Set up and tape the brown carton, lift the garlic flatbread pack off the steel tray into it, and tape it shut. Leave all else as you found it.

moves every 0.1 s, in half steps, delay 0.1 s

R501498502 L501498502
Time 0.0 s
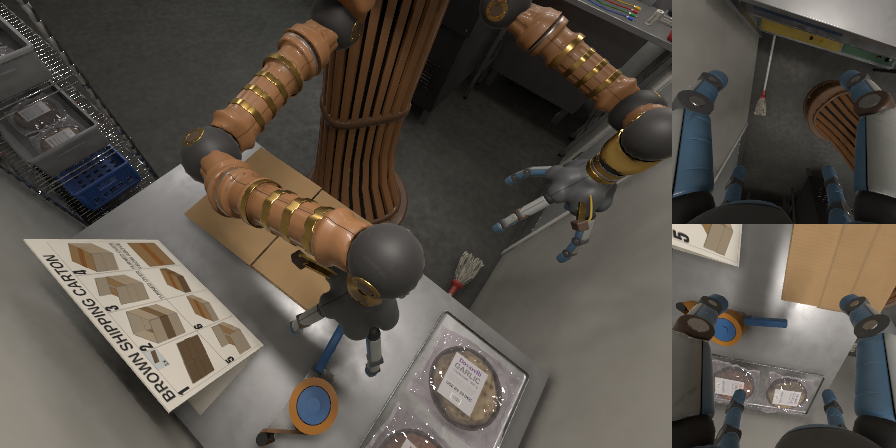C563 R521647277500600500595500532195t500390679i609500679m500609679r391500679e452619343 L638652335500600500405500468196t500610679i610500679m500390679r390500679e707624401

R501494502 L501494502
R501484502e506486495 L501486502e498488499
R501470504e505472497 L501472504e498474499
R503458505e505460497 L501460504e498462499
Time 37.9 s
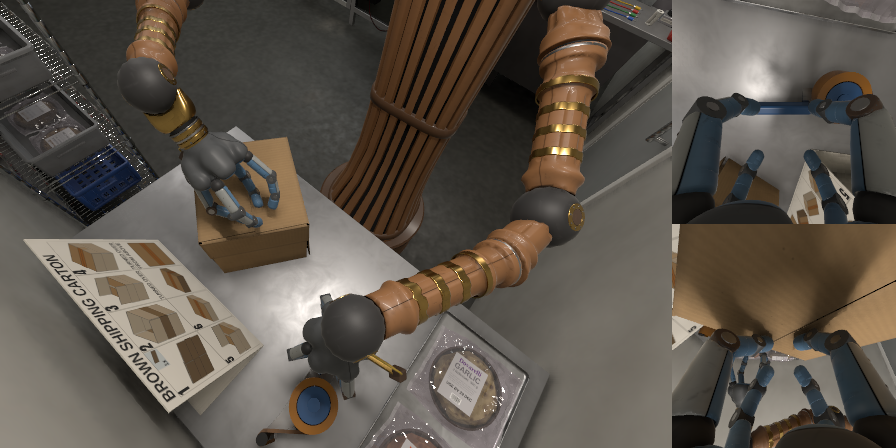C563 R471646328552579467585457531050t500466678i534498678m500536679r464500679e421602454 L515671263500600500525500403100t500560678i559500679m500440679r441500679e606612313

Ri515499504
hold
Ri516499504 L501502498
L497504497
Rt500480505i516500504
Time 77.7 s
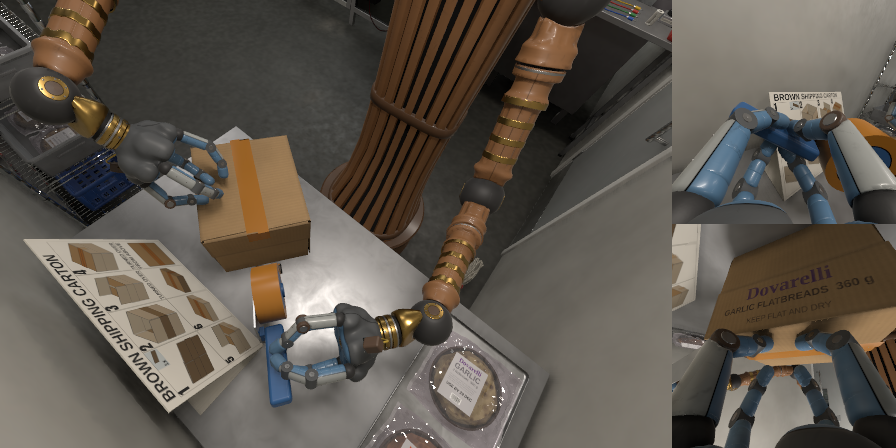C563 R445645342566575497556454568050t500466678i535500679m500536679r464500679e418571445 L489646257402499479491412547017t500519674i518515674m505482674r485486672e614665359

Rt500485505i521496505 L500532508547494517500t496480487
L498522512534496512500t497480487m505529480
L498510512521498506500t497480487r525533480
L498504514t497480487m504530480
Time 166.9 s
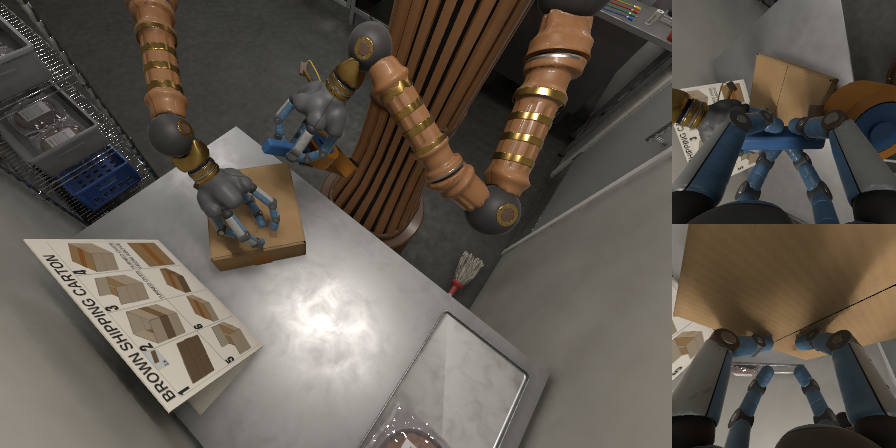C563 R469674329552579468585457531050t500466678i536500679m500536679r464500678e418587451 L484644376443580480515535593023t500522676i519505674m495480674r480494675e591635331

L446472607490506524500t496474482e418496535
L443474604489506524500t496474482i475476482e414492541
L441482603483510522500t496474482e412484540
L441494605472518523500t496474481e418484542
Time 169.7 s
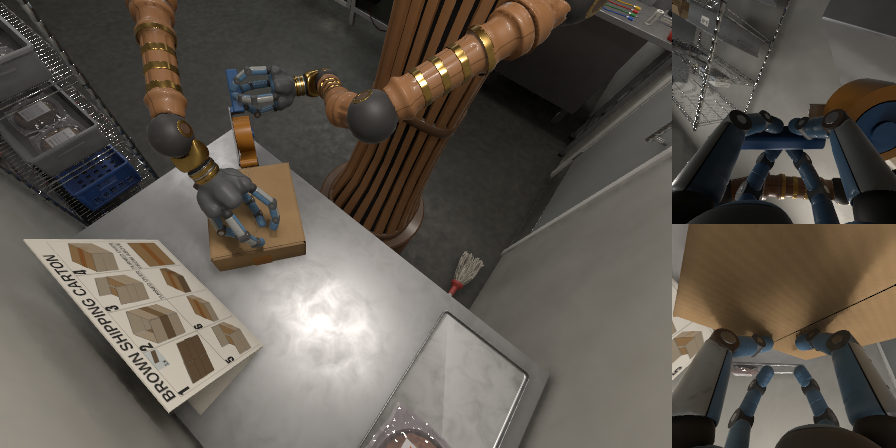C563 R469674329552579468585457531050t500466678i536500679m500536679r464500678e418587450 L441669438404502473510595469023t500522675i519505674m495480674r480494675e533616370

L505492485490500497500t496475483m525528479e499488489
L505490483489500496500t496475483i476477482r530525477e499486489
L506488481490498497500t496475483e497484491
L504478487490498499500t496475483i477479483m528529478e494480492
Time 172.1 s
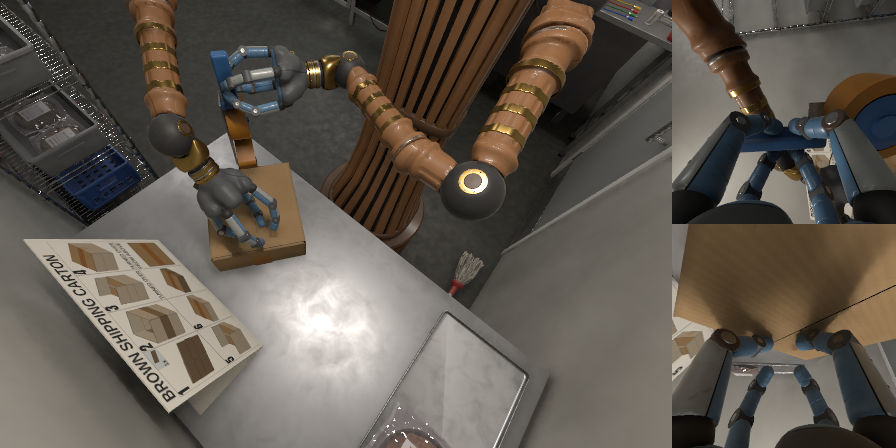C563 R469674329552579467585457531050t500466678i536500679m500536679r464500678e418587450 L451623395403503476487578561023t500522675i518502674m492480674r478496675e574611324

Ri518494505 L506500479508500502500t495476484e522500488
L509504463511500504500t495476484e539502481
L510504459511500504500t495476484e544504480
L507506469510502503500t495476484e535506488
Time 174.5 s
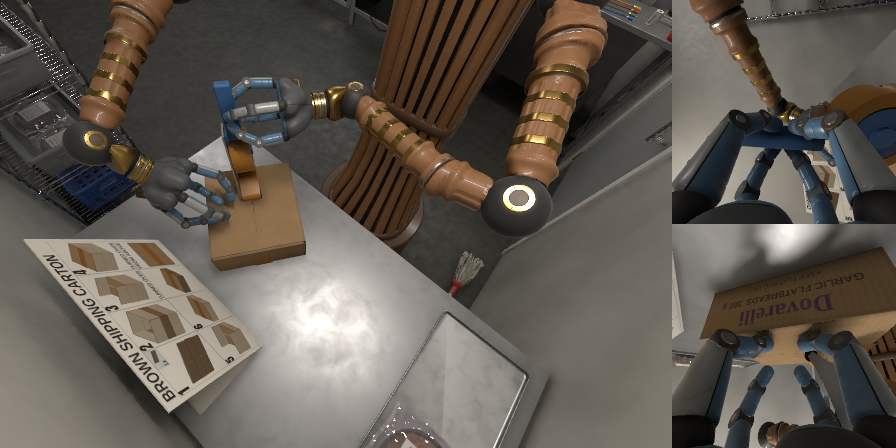C563 R442675344567575496557453568048t500468677i535504678m500536679r464500679e422594445 L456627373403502476487578561023t500522675i521505675m497480675r481493674e594605314

Ri502493501 L517500436t495477484e553478479
Rt500493503 L518498434t495477485e554478481
Rt500492504i503492502 L517500436t495477485e553482483
Rt500491504i504491502 L517500438t495477485e551482484
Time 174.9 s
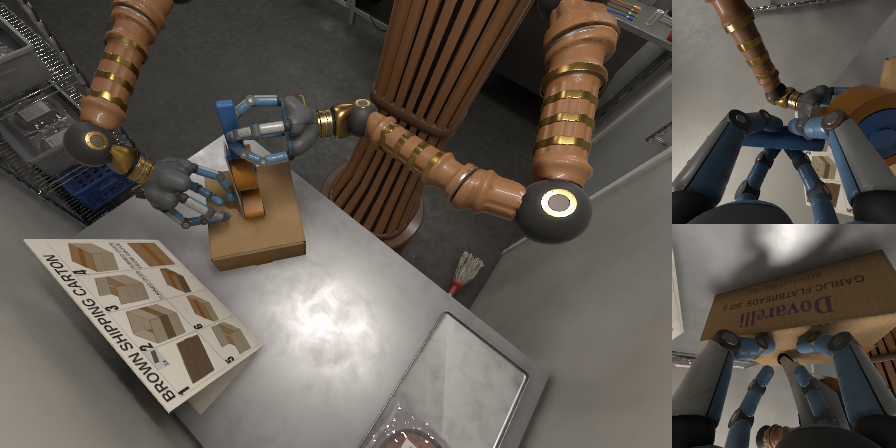C563 R442675344566575496557453568046t500469677i534504678m500536679r464500679e422594445 L460627359403502476487578561022t500522675i521505675m497480675r481493674e606601309

Rt500490504i505491502 L517498438t495477485e548480486
Rt500489504i505490502 L517498436t495477484e547482489
Rt500488505i506490502 L517498438t495477484e547484491
Rt500487505 L516498442t495477484r528526478e540484493
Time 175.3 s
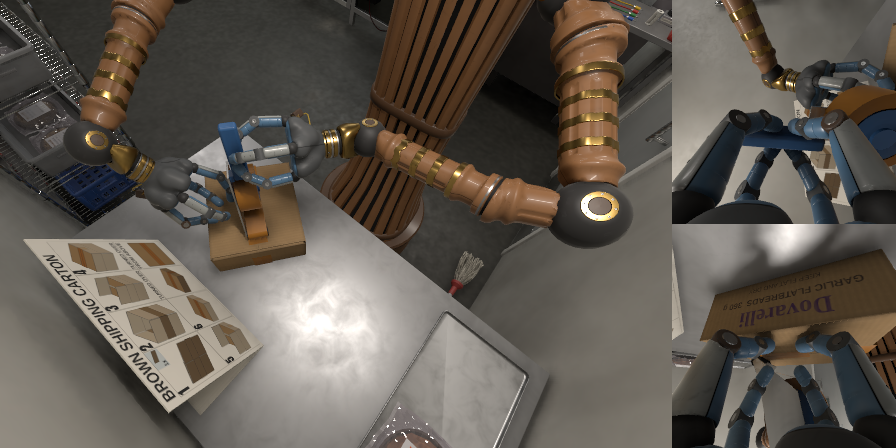C563 R442675344566575496557453568047t500469677i533502678m500536679r464500679e422594445 L463628345403502476487578561022t500522675i521505675m497480675r481493674e616597307

Rt500487505i507490502 L513498452t495477484i472476479e535492496
Rt500486505 L513496458502500501500t495477484e541518504
Rt500485506i508490503 L514492454510500503500t495477484e553538510
L518490441520500504500t495477484e566554518
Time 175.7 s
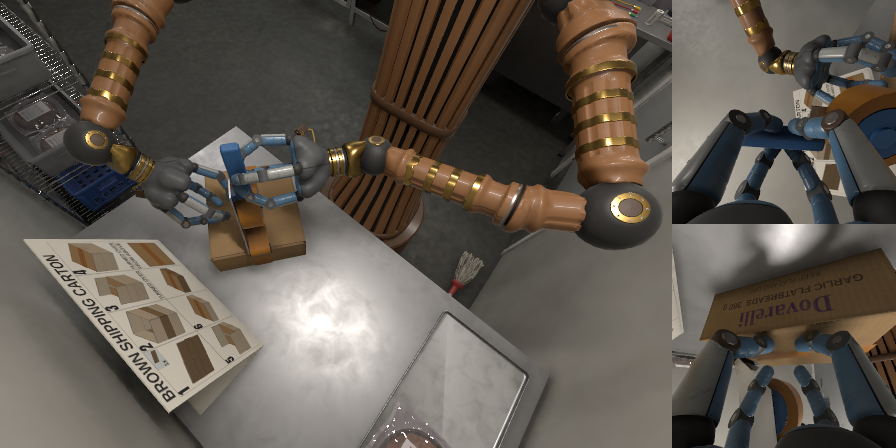C563 R442675344566575496557453568048t500468677i533501678m500536679r464500679e422594445 L466627334403502476487577563022t500522675i521505675m497480675r481493674e626600307

Rt500484506i509490503 L522484421531500507500t495477484m523529478e580578533
Rt500483505 L526478408540500512500t495477484e579584541
Rt500483505i510491503 L531478401542500513500t495477485e565570541
Rt500482505i510492503 L529488400545500512500t495477485e549562538
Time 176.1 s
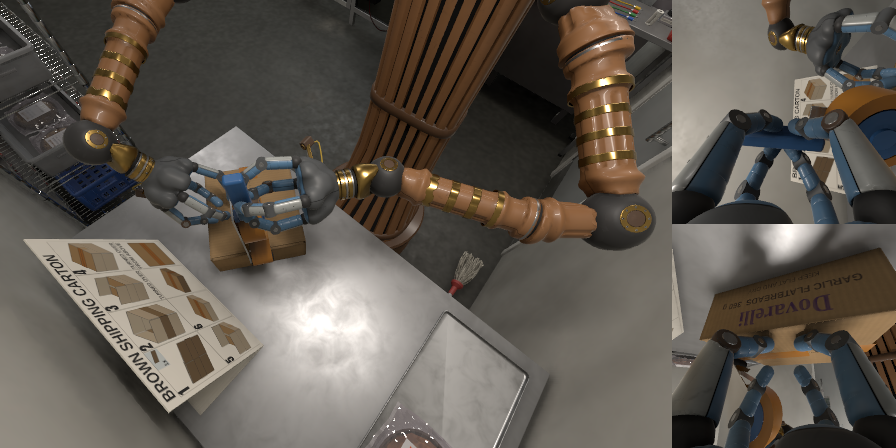C563 R443674344566575496557453567049t500467678i533499678m500536679r464500679e422593445 L471624316403502477482557580022t500522675i521505675m497480675r481493674e643615315

Ri511492503 L526508401550500513500t495477484e536564540
Rt500482505 L524528403554500515500t495477484e519564541
Rt500481505i512493503 L524542403554500515500t495477484e508556536
Rt500481506 L525550405556500515500t495477485
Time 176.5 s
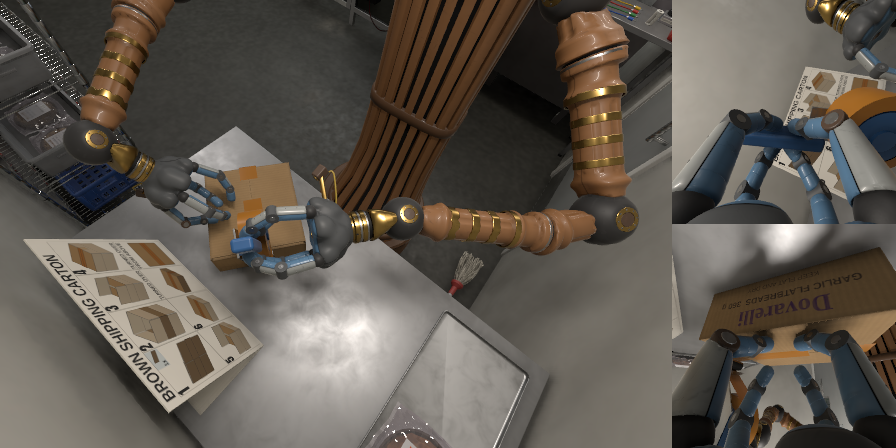C563 R443674344566575496557453567049t500467678i533499678m500536679r464500679e422593445 L476628293402502478479520596022t500521675i521506675m498480675r481493674e648627323

R500516500t500480506 L524554407558498516500t495477485
Ri513494504 L523558413559498514500t495477485i471474478r527527479
L518570428557498513500t495477485e482502497
Ri514494504 L514584440557498513500t495478485i470473478e475500494
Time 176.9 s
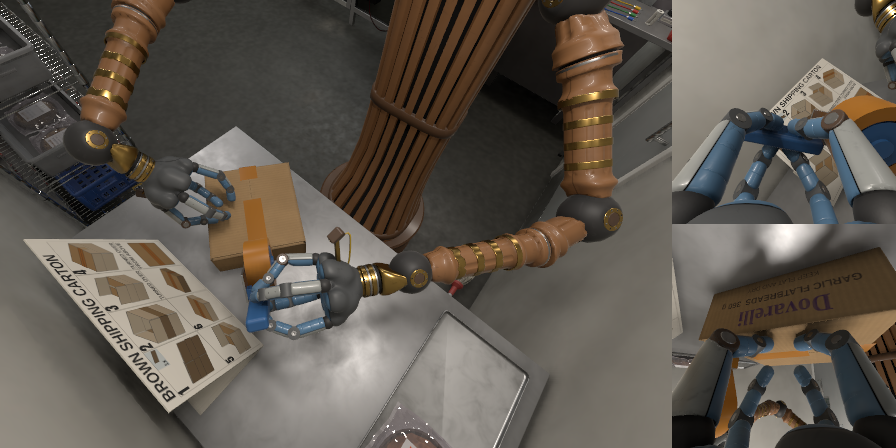C563 R443674344566575496557453567049t500467677i534499678m500536679r464500679e422593445 L482641273402501478479475595021t500521674i522508675m502480675r483490673e647630324

L511594449557498513500t495478485m517529478e467500492
L511598457555500513500t495478485i469472477m515528479r523530481e459490483
Ri515495505 L510602461555500513500t496479486m512528480r522531483e450484478
L509590463549498511500t496479486r520532484e446482479
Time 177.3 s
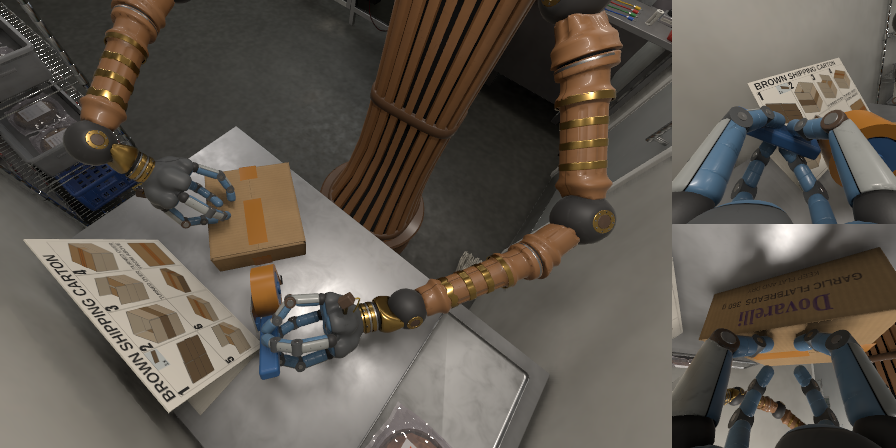C563 R443674344566575496557453567049t500466677i534499678m500536679r464500679e422593445 L484662262402499479484437576019t500519674i522512674m507481674r487487671e639628321

Ri516495505 L505548478529498507500t496480486i469468477m508527481e462488488
L502512494t496480487
Lt496480486m507528481
Ri516495505 Lt496480486m506528481
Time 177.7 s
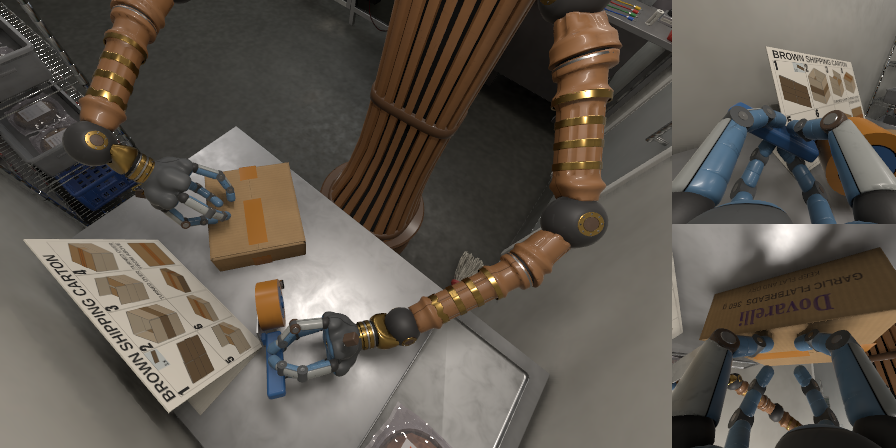C563 R443674344566575496557453567050t500466678i534499678m500536679r464500679e422593445 L485672258402498478487424563019t500519673i522513674m507481674r487486671e635627320

Lt496480486
Ri517496505 Lt497480486
L497498503504500499500t497480486m505528481
L497500503t497480486
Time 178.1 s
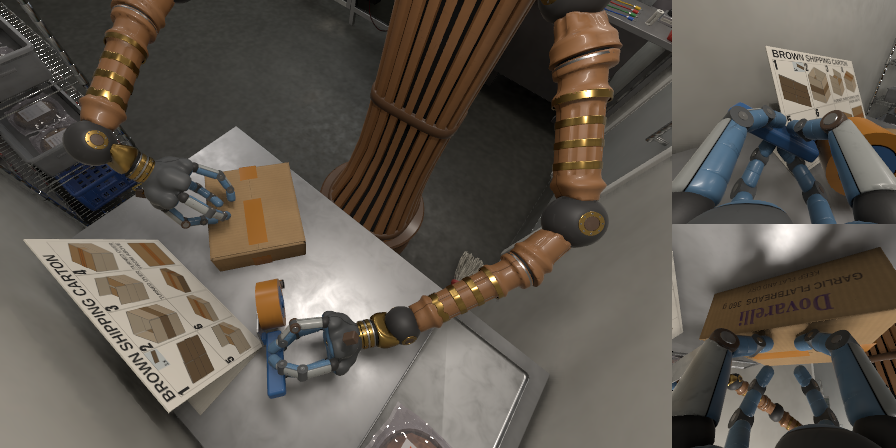C563 R443674344566575496557453568050t500466678i534499678m500536679r464500679e422593445 L485672258403499478486424563019t500519673i522513674m507481674r487486671e635627320

Ri518496505 Lt497480486i469468476m504528481
L499498502t497480486
Lt497480486m503528481
Rt500480506 Lt497480486
Ri519497505 L499506504517498507500t498480486e486500498
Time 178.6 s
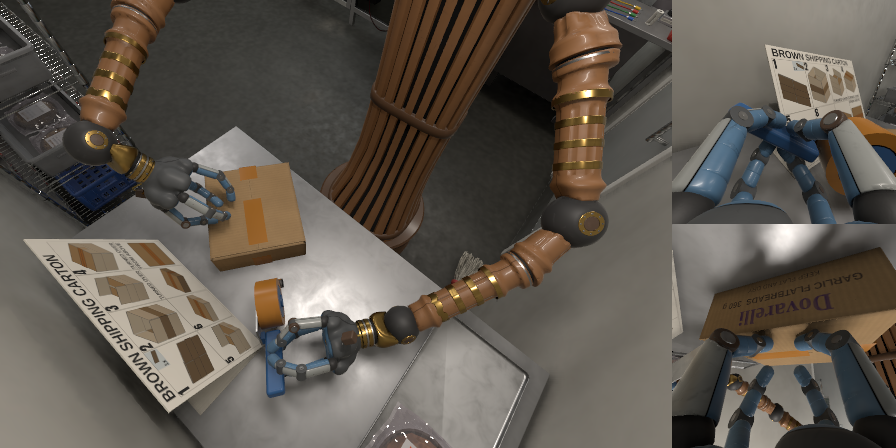C563 R443674344566575496557453568050t500466678i534499679m500536679r464500679e422593445 L485672258403499478486424563018t500519673i521513674m507481674r487486671e635627320

L498516508540494514500t498480486m503528481
L495520511551494518500t498480486m502529480e480510504
L495520509552494520500t498480486e477504501
Rt500481506i519497505 L497516510540494514500t498480486m501529480e482508503
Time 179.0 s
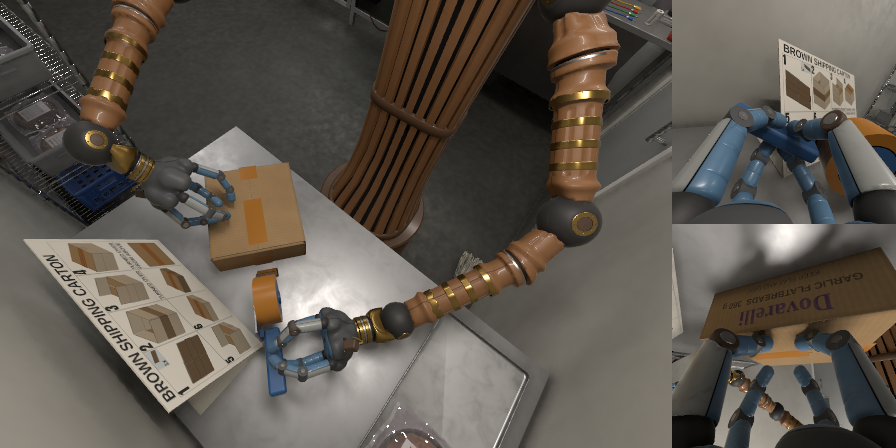C563 R443674344566575496557453568050t500466678i535499679m500536679r464500679e422593445 L484676259404496474493408539018t500518673i521513674m506481674r487486671e632628321

Ri520497505 L495508515519496506500t498480486i469469477e493510504
L497498518508498502500t498480486e497510503
L497496518t499480486m501529480
L497498518t499480486m500529480
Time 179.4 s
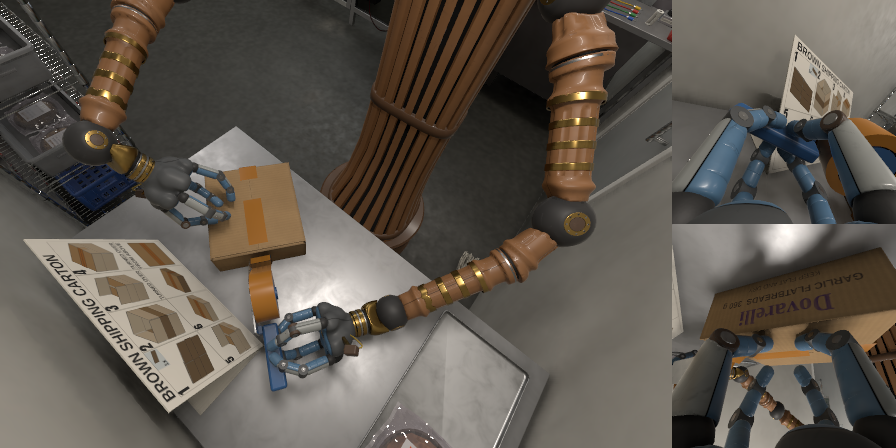C563 R443674344566575496557453568050t500466678i535500679m500536679r464500679e422593445 L483678262405495471497404526018t500518673i521512674m506481674r487486671e633631322

L496496520504500501500
Ri520497505 L494496519
Ri520497505 L494496519502502501500t499481487m498530479
Ri520497505 L494498519
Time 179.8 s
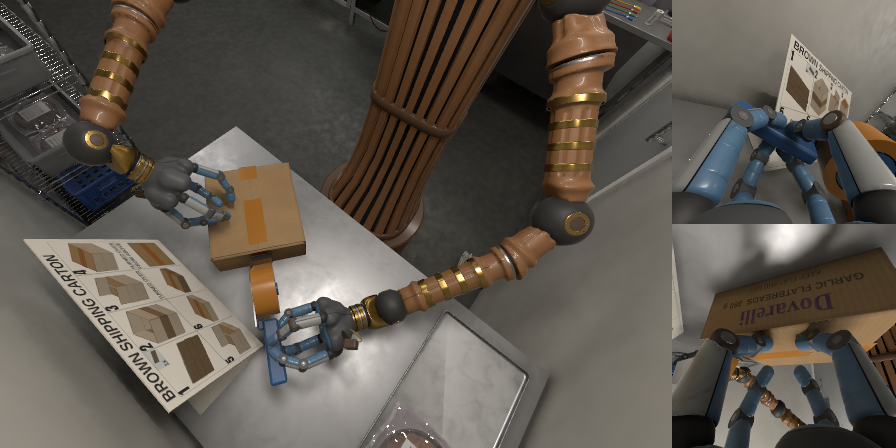C563 R443674344566575496557453568050t500466678i536500679m500536679r464500679e422593445 L483677264405495470497403526018t500518673i521513673m507480674r488484670e635632324

Rt500482506 L495502517502502501500m496530479
L493506517500502500500
L493508517
L493510517502502501500m494530479
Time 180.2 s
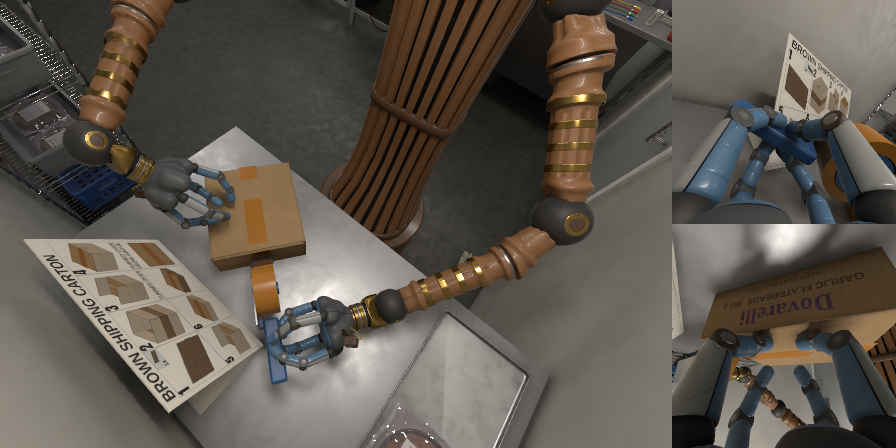C563 R443674344566575496557454568050t500466678i536500679m500536679r464500679e422593445 L483678265405495470497404529017t500517672i520513673m508481674r488484670e634633324

L493510517
L494504513502502501500
L497496503500502500500m493531478
L502482488496500499500
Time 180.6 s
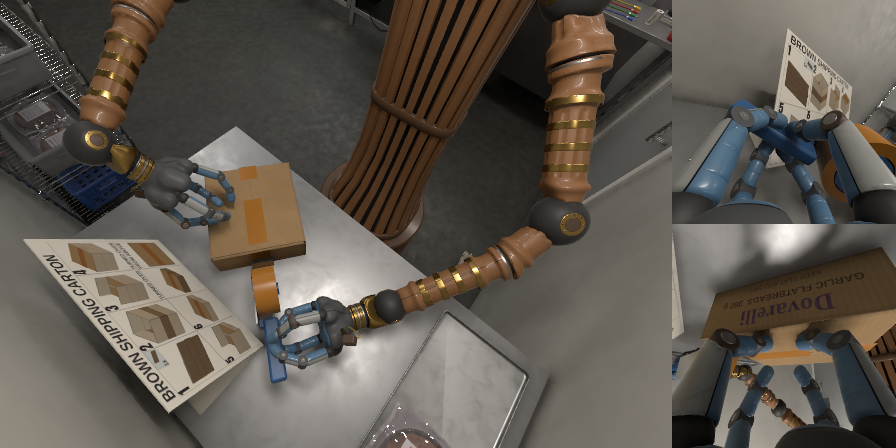C563 R443674344566575496557454568050t500466678i536500679m500536679r464500679e421593445 L483680265404494471496405531017t500517672i520513673m507481674r488484670e633633324

Rt500483505 L509464471492500498500
L512444460489500496500
L512430460487500496500t501481487i473468479m495531477r521535483
L509422465485500495500
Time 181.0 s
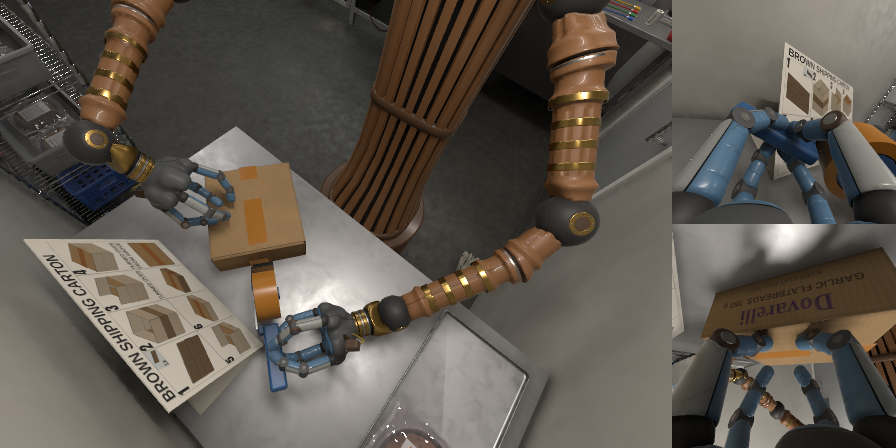C563 R443674344566575496557454568051t500465678i536500679m500536679r464500679e422593445 L485671258404494471494409540017t500517672i518513672m504481674r486485671e636626320

Rt500484505 L507418469482502497500
L505436476488500498500
Ri519496505 L503472490496500499500
Lt501481487i474468480m494532477r522534483
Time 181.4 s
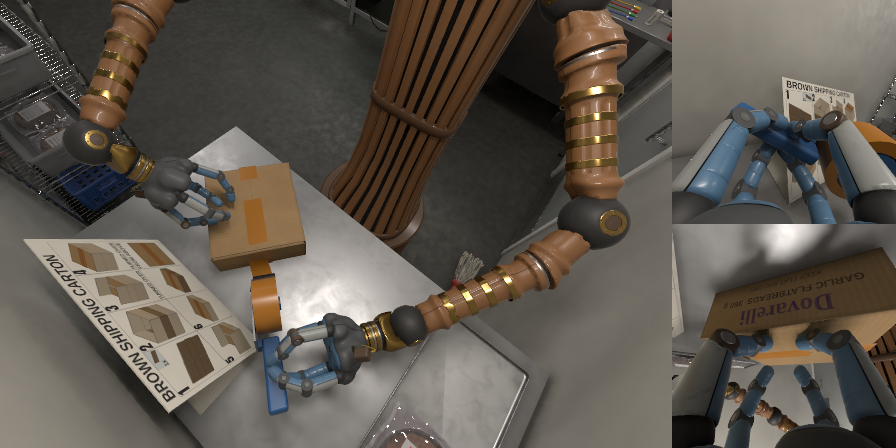C563 R443674344566575496557454568051t500465678i536500679m500536679r464500679e422593445 L486656252404494472491414551017t500517672i518513672m504481674r485485671e639619316

hold
Rt500485505
L504502480508498500500t501481487m494532476
L511506445513498498500t501481487
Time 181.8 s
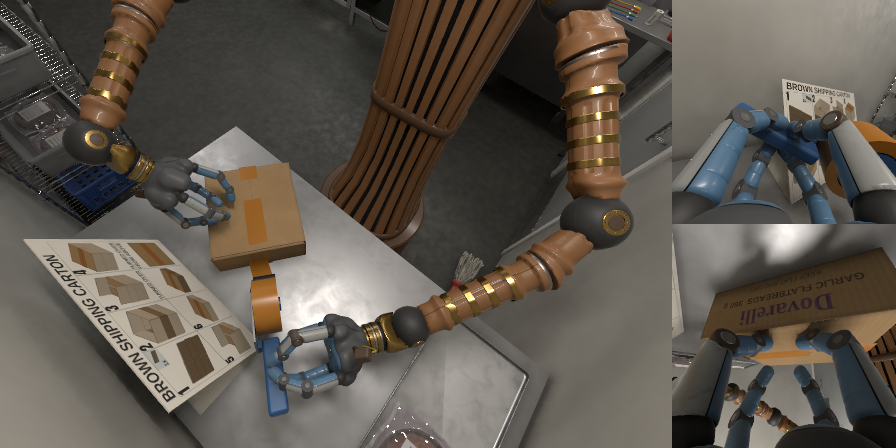C563 R443674344566575496557454568051t500465678i536500679m500536679r464500679e422593445 L487657251404494473491414551017t500517672i518513672m503481674r485485671e638619316

L512498441510498495500t501481487m493532476e468442469
Rt500485504 L508478467504498493500t501481487e487448475
L498452514490498491500t502481487e519474491
Ri518495505 L490426560476498490500t502481487e547510510
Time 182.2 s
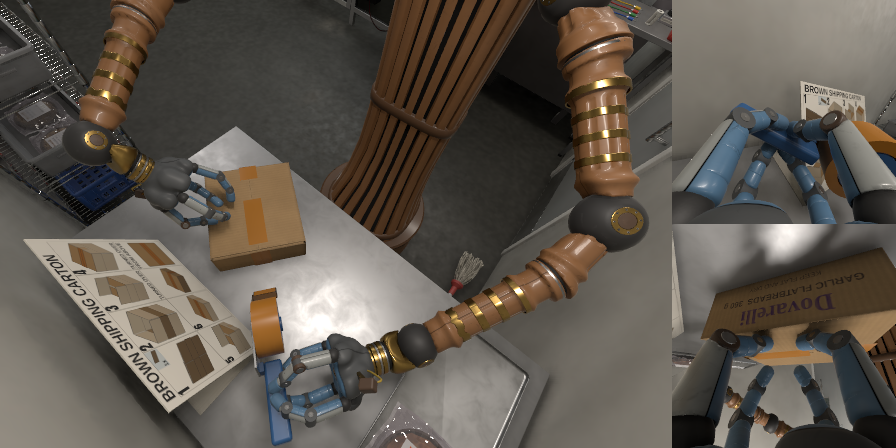C563 R443674344566575496557453568050t500466678i536501679m500536679r464500679e422593445 L489655242404499471486414548017t500517672i517513672m503481674r485485671e638609312

Rt500485505 L484412585469500493500t502481487m493532475
L482414585469500493500t502481487r523534482
L480422584471500493500t502481487
L479432588470502495500t502481487
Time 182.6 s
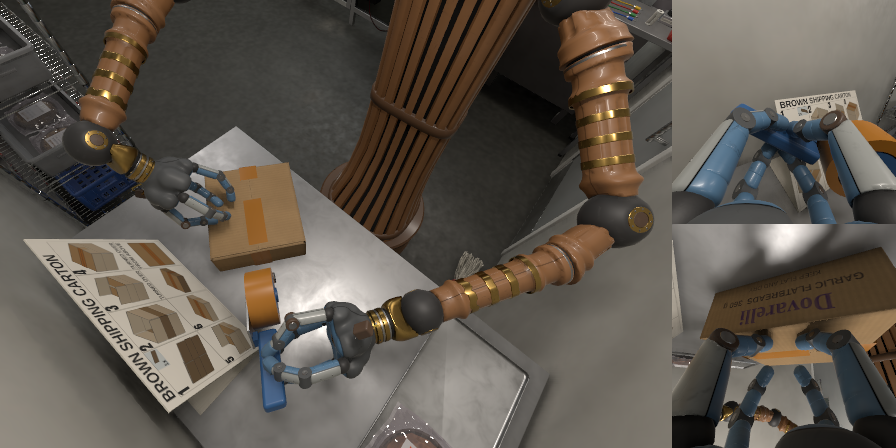C563 R443674344566575496557454568051t500465678i536500679m500536679r464500679e422593445 L485636259404499470480429568017t500517672i517513672m502481674r485485672e648626322

L478440594470502495500t502481487
Rt500487504 L477452602470502495500t502481487
L476462612470500495500t502481487i476468481e469580566
L473468621468500494500t502481487m494532475e464574569
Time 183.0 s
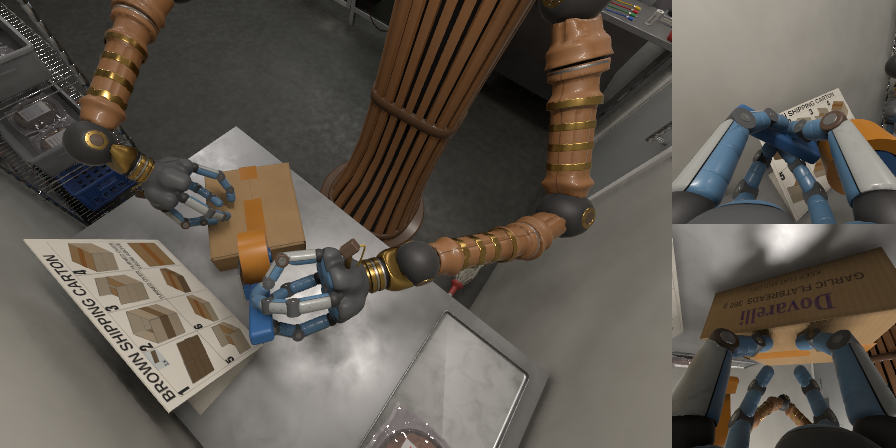C563 R443674344566575496557453568051t500465678i536500679m500536679r464500679e422593444 L481625280404498472477450583017t500517672i517513672m501481674r485486672e644647338

L470472633466502494500t502481487e460570569
L469472641466502494500t502481487e456562568
L469468641466500494500t502481487e455552564
L470472639466500494500t502481487i476469482
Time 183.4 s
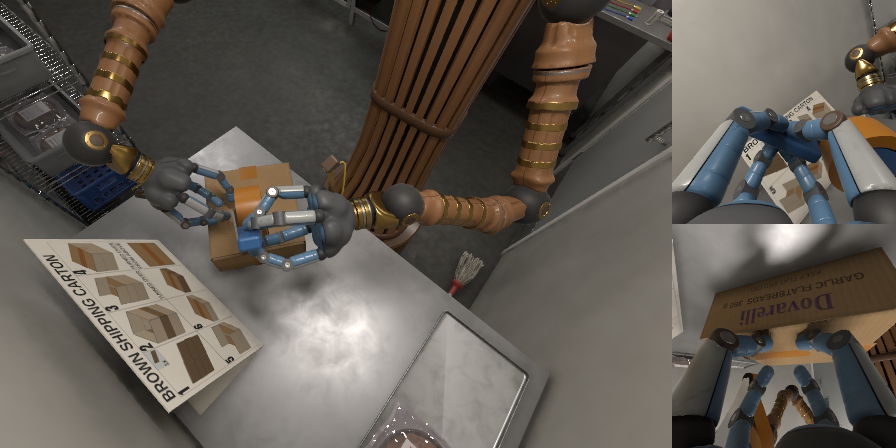C563 R443674344566575496557453568051t500465678i536500679m500536679r464500679e422593444 L474618310404496473474476594017t500517673i516512672m500481674r484487672e635661354

L468480637467500492500t502481487i477469482m496533475
Rt500487505 L468488632471500493500t502481487m498533475
L468494630475502494500t502481487r527531480e454530553
Rt500488505 L469502629476502495500t502481487e459524550
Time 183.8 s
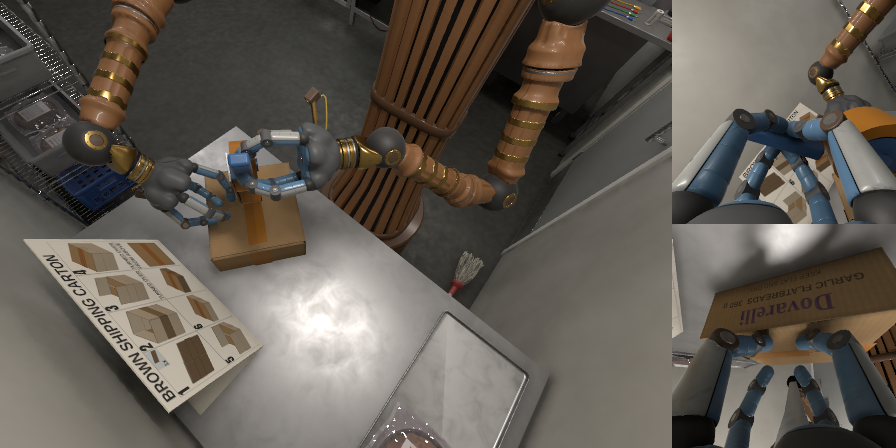C563 R443674344566575496557453568051t500465678i536500679m500536679r464500679e422593444 L467615340404495473473503596017t500518673i516510672m496481674r481489673e624670367

Ri517495505 L469506627476500495500t501481487i478471483m501533475e459524559
L471508623478500495500t501481487
Rt500487504 L471508616480502496500
L472510604482502497500e465512546
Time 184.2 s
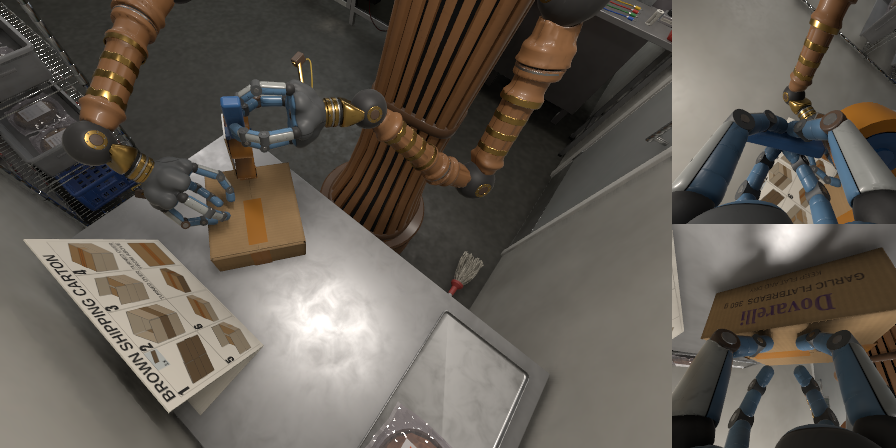C563 R443674344566575496557454568050t500466679i536501679m500536679r464500679e422593444 L460616368403495475474522594018t500518673i516509672m495481674r481489674e615675381

L472512590486500498500t501481487m503533475e467508534
L473512575490500499500
Ri517494505 L473510567490502499500t501481487m505532475r529529479
L482508545
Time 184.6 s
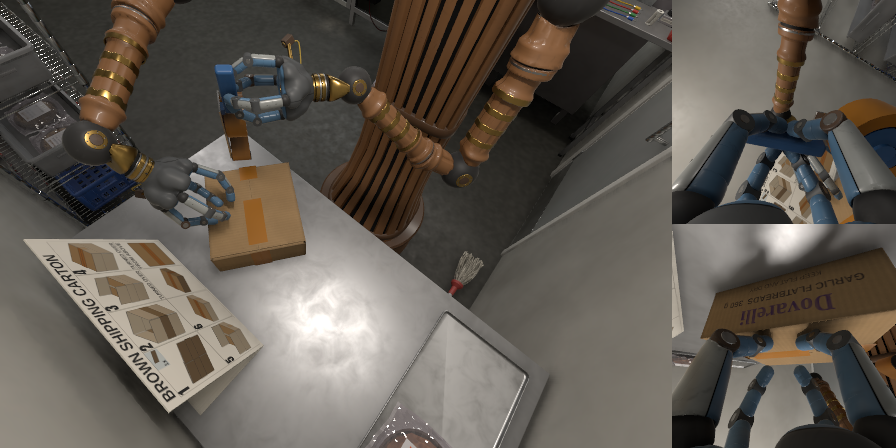C563 R443674344566575496557454568050t500466678i536501679m500536679r464500679e422593444 L453619387403494475475534591018t500518673i516509672m494481674r480490674e608676388

L495502517500500500500
Lm506533475
hold
Lm507533475
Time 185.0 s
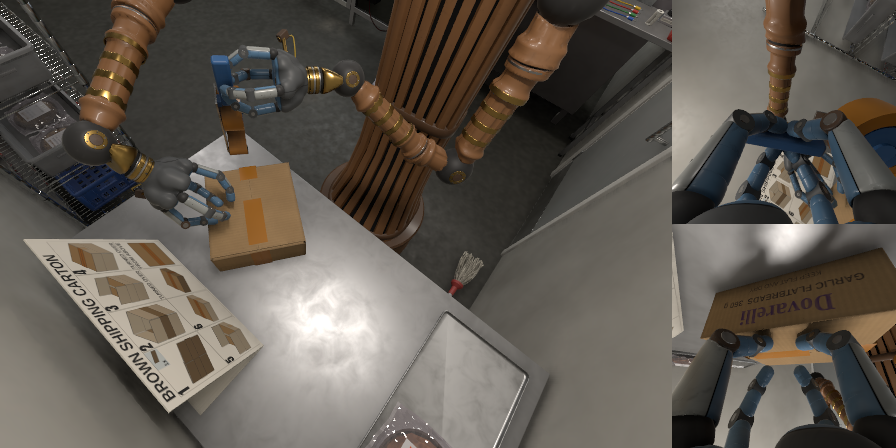C563 R443674344566575496557454568050t500466678i536501679m500536679r464500679e422593444 L451620391403495475475535590018t500518673i516509672m495481674r480490674e607676389

L502498501500500500500
L504500495
Ri517493505 L508502473506500500500m508533475
L512504454513498498500e510496480
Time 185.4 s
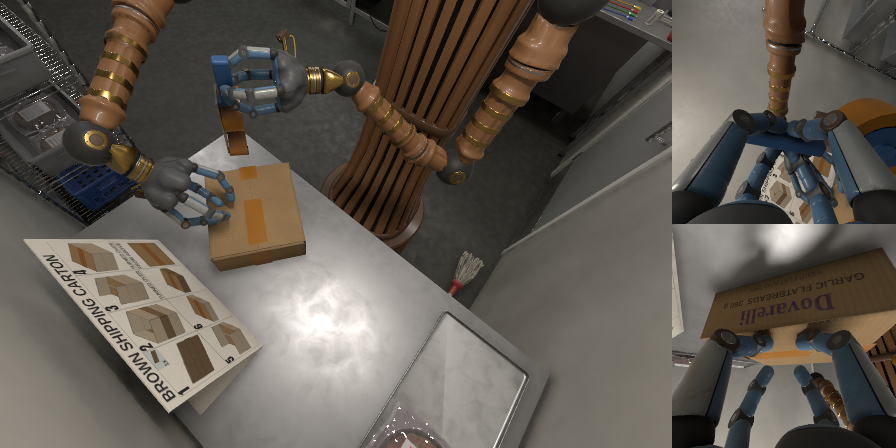C563 R443674344566575496557454568050t500466678i536500679m500536679r464500679e422593444 L452620390403495475475535590018t500518673i516509672m495481674r480490674e608676389

L513504443515498498500
L513504443515498498500m509533474
L513506445515498498500
Rt500488503 L513506450513498498500
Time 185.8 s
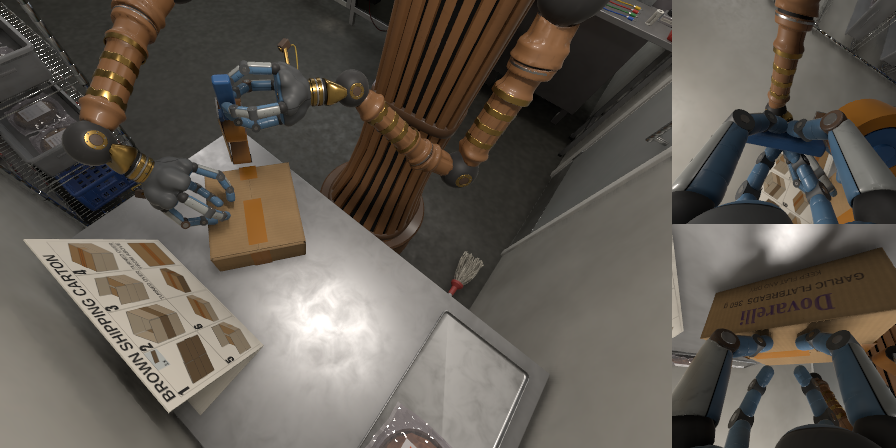C563 R443674344566575496557453568051t500465678i536500679m500536679r464500679e422593444 L454622378404499474474526593018t500518673i516509672m495481674r480490674e611676385

L510506459511498499500
L509508471t499481487m510533474e510498488
L508510481504500501500
L507510485500500500500
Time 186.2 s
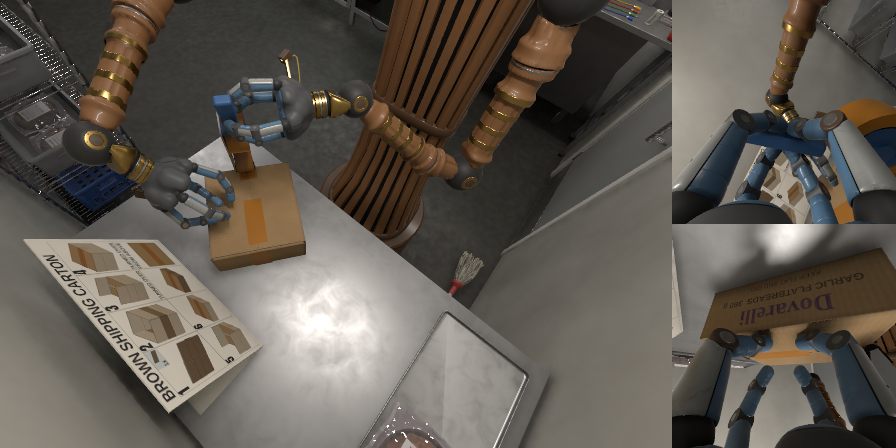C563 R443674344566575496557453568051t500465678i535500679m500536679r464500679e422593444 L456624370404501473474521594018t500518673i516509672m496481674r481490674e614676384

L504510489492500498500
Rt500489504i517493504 L504510489483500495500t499481487i478472483m511533474
L503510490479500494500t499481487m513533474
L501510490477500493500t498481487
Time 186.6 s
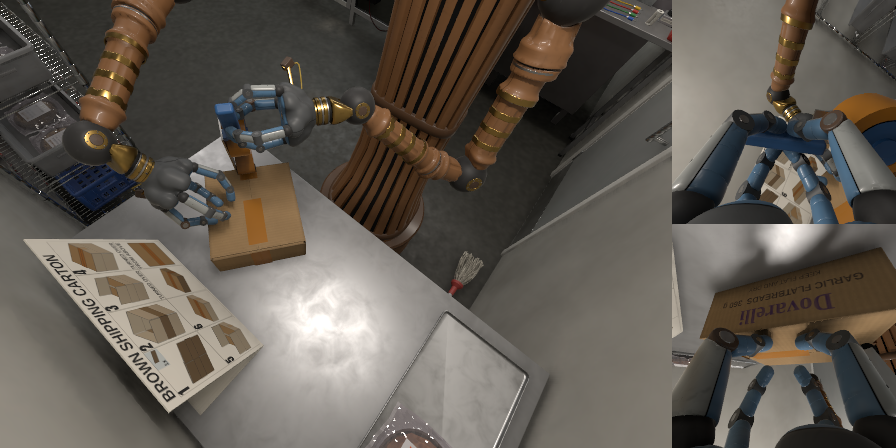C563 R443674344566575496557453568051t500465678i535500679m500536679r464500679e422593444 L457624367404500473474529592018t500518673i516507672m493481674r480491674e616675380

L501512490475498492500t498481487m516534473
Rt500490504 L500512492477500493500t498481487i479475484m518534473
L500512494485500493500t498481487m521534472
L499512496t498481487i480477484m523534472r532526477
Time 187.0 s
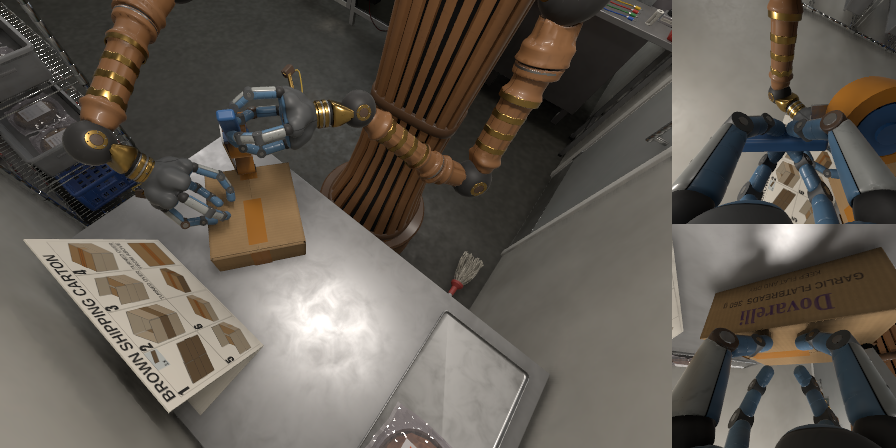C563 R443674344566575496557454568051t500465678i536500679m500536679r464500679e422593444 L458625365404500473476543587018t500518673i514503672m488480674r477494675e617673375

Lt497481488m525534472
Lt497482488
L499510498t497482488m526534472
L502510486t496482487m527535471e508492480
L506508475t496482488i481478485r533525477
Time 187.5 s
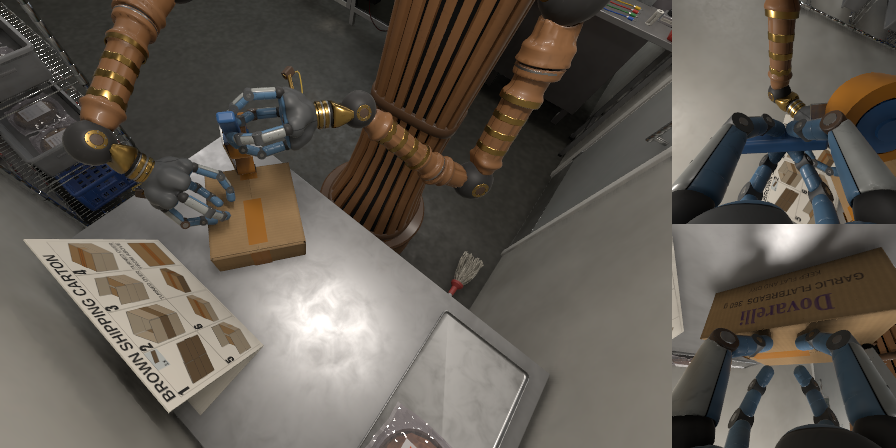C563 R443674344566575496557454568051t500465678i536500679m500536679r464500679e422593444 L458625365404501473476543587018t500518673i514503672m488480674r476494675e617672374

L509506465t496481487m528534472
Rt500490505 L510504461t496481487r534524476
L511504457t496481487i482478485
L511506457t495481487m530533473r535524476
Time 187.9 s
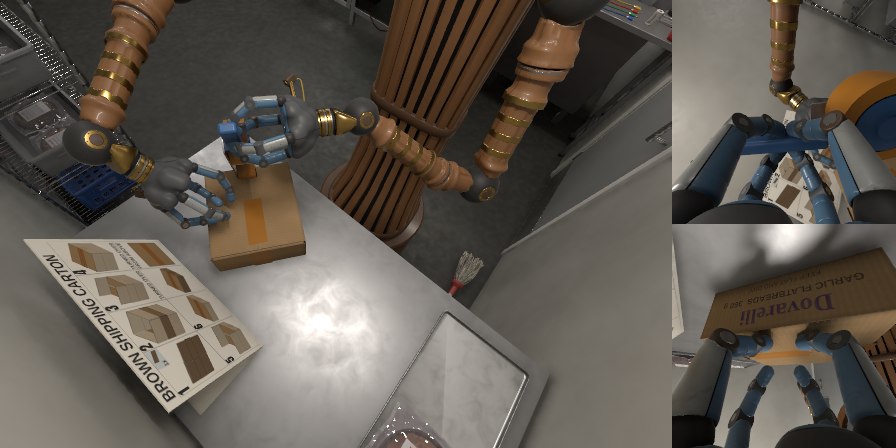C563 R443674344566575496557454568050t500466678i536501679m500536679r464500679e422593444 L459625357404501473476543587018t500518673i514503672m487480674r476495675e620670369

L512506455t495481487i482478486
Ri517492504 L512504454t495481487e521480460
L512504454t495481487r535524475e521480458
Rt500489503 L512504454t495482487
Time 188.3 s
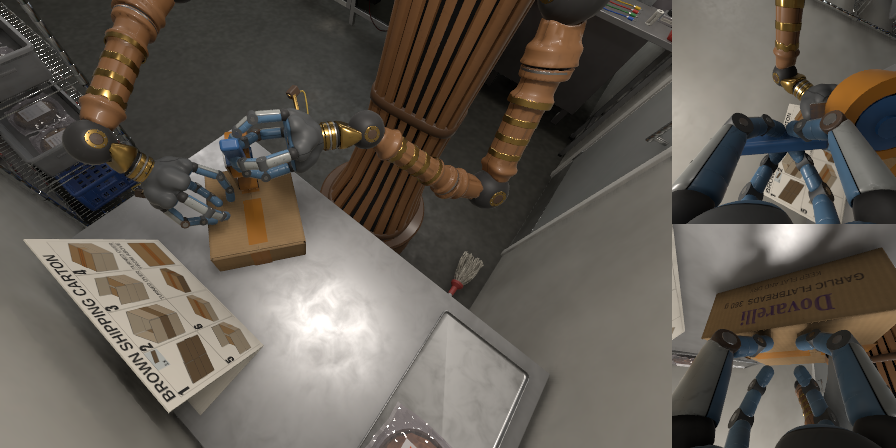C563 R442674344566575495557454568050t500466679i536501679m500536679r464500679e422593444 L462625348404501473476543587018t500518673i514502672m487480674r476495675e625667362

L512504454t495482488m531533474
L513504452t495482488
L513504443t495482488m531532474
L514504435t495482488
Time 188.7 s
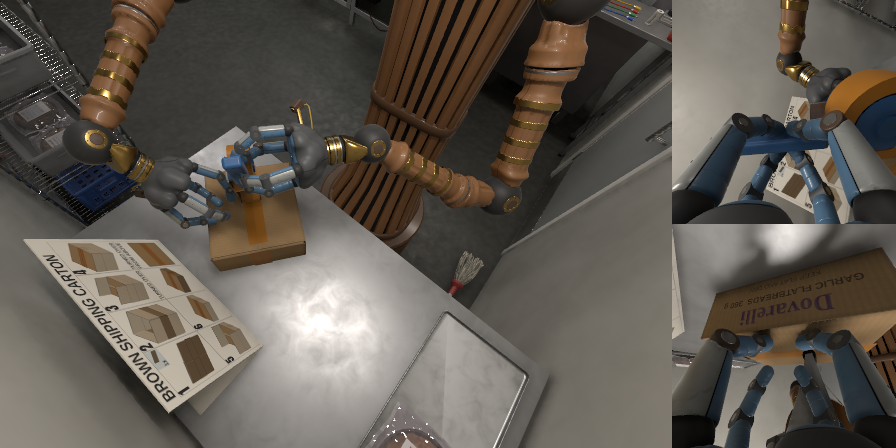C563 R443674344566575496557454568050t500465678i536500679m500536679r464500679e422593444 L465625338404501473476543587018t500518673i514502672m487480674r476495675e629663355

L515504431t495482488e527466452
L517504430t495482488e529462452
L519504431t495482488i483479486m531532475e528464456
L518504434t495482488r536524474e525466460
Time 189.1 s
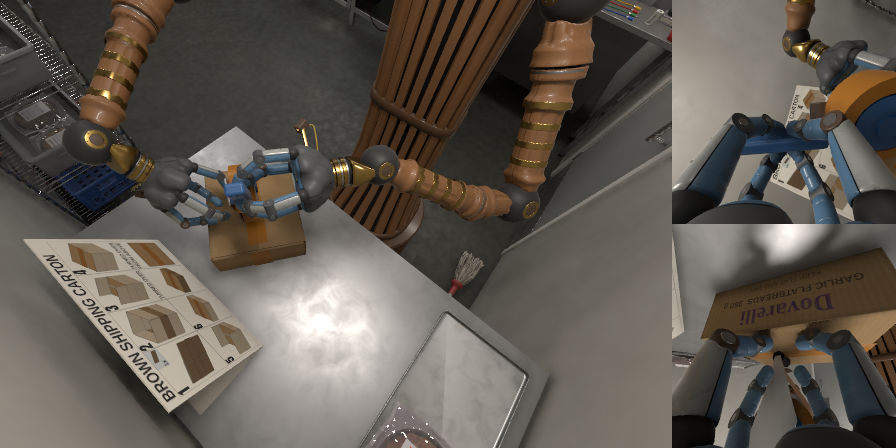C563 R443674344566575496557454568050t500465678i536500679m500536679r464500679e422593444 L468625323404501473476543587018t500518673i514502672m487480674r476495675e635656346

L514504448t495482488e519470466
L510504461t495482488
L507504471t495482488
L506504475t495482488
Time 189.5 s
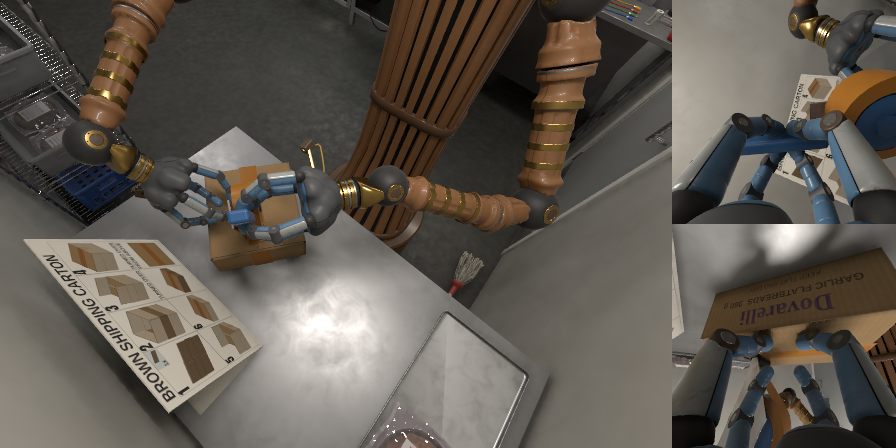C563 R443674344566575496557454568050t500465678i536500679m500536679r464500679e422593444 L471625312404501473476543587018t500518673i514502672m487480674r476495675e639651341

L505504476t495482488m531531475
Ri516492505 L505504478t495482489
L505504478t495483489
L505504476t495483489
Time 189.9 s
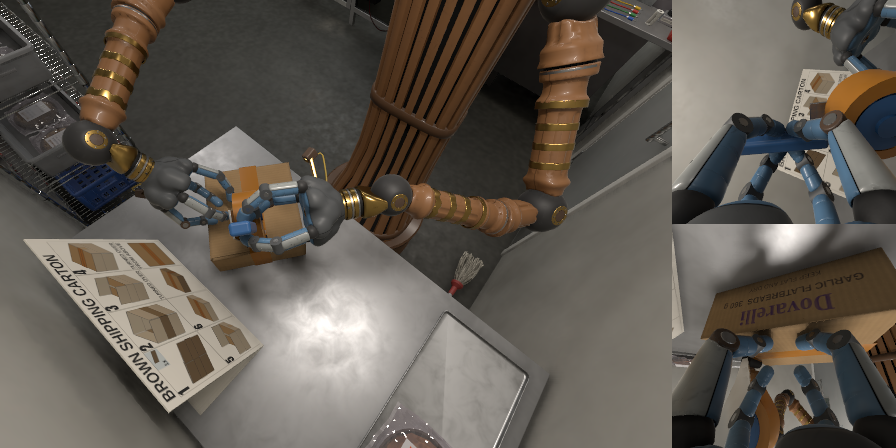C563 R443674344566575496557454568051t500465678i536500679m500536679r464500679e422593444 L472625308404501473476543587018t500518674i514502672m487480674r476495675e640649338

L505502476t495482488m532531476
Ri516492504 L505496476t495482488
L506480473t495482489
L508462467t495482488i480475485m527530477
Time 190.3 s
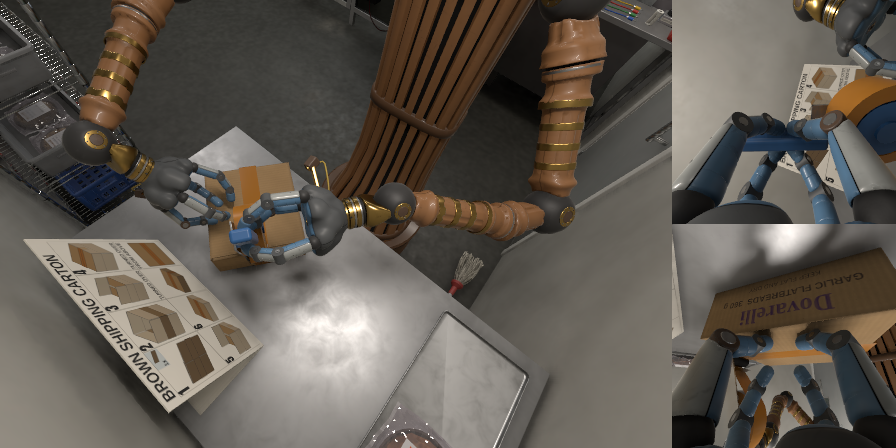C563 R443674344566575496557453568050t500465678i536500679m500536679r464500679e422593444 L473625302404501473476544586019t500519674i517507673m494481674r479492674e642645335

L513464450504500501500t495482488i477473483m524529477
L519474431510500503500t495481487i476472482r530528476
L524482415513498504500t495481487r530528477
L526486410515498505500t495481487e519438460
